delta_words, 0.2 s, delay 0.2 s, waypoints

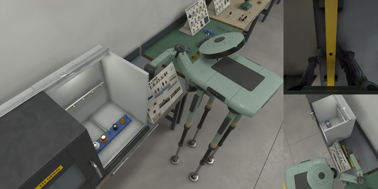R 58 1260 1110, 0 100 0, -77 0 64, 46. Base. Camera 1283, 0 76 64, 100 0 0

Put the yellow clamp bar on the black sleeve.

R right 0 tipaway 0 close 40 B500500500
